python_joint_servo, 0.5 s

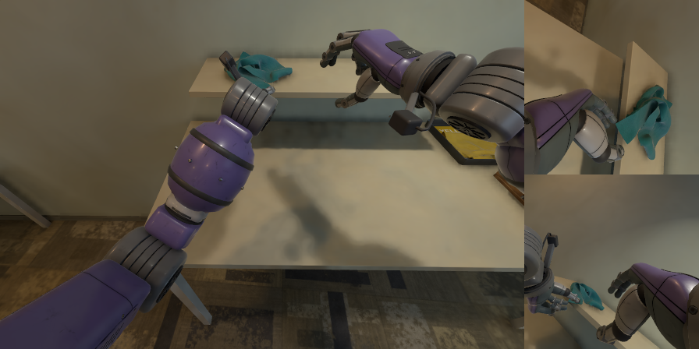R joints 83 61 -46 128 30 -44 51, 567 -132 1132, 65 30 -70, 63 29 72, 60, tips 15 10 124, 23 84 125, 6 84 125, -10 40 66. L joints 71 0 -32 94 -7 -80 163, 689 -3 1040, 87 -49 -7, -26 -58 77, 39, tips 15 -20 124, 24 -74 125, 6 -74 125, -10 -40 66. Torso joints 412. Base. Head 0 46. Camera 174 0 1294, 70 0 -72, 0 -100 0
right.servo_j([1.452, 1.065, -0.798, 2.238, 0.519, -0.772, 0.897])
right.gripper.move(0.060)
right.move_thumb(0.015, 0.010, 0.124)
right.move_index(0.023, 0.084, 0.125)
right.move_middle(0.006, 0.084, 0.125)
right.move_ring(-0.010, 0.040, 0.066)
left.servo_j([1.237, -0.004, -0.567, 1.636, -0.119, -1.389, 2.849])
left.gripper.move(0.039)
left.move_thumb(0.015, -0.020, 0.124)
left.move_index(0.024, -0.074, 0.125)
left.move_middle(0.006, -0.074, 0.125)
left.move_ring(-0.010, -0.040, 0.066)
torso.move(0.412)
base.move(0.000, 0.000, 0.000)
head.move(0.001, 0.799)

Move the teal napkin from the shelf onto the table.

right.move_thumb(0.015, 0.009, 0.124)
right.move_index(0.023, 0.085, 0.125)
right.move_middle(0.006, 0.085, 0.125)
left.servo_j([1.242, -0.001, -0.558, 1.617, -0.111, -1.370, 2.842])
left.gripper.move(0.035)
left.move_thumb(0.015, -0.022, 0.124)
left.move_index(0.024, -0.071, 0.125)
left.move_middle(0.006, -0.071, 0.125)
left.move_ring(-0.010, -0.040, 0.067)
